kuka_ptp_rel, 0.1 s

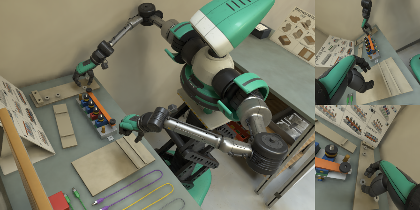R joints 100 89 -108 119 51 -54 59, 470 -384 901, 0 0 -100, 97 -24 0, 29, tips 15 25 125, 23 69 125, 7 69 125, -10 40 66, -21 39 59. L joints 117 57 -109 114 114 -49 -25, 445 92 1012, 1 -1 -100, -28 96 -1, 34, tips 15 -23 124, 23 -71 125, 6 -71 125, -10 -40 66, -21 -39 60. Torso joints 259. Base. Camera 800 638 1801, -46 -57 -68, -85 50 16

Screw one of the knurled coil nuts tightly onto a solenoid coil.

R: PTP_REL {A1 -0.62, A2 -0.28, A3 -0.27, A4 -0.37, A5 -0.74, A6 0.68, A7 0.60}
R: GRIP(29.4)
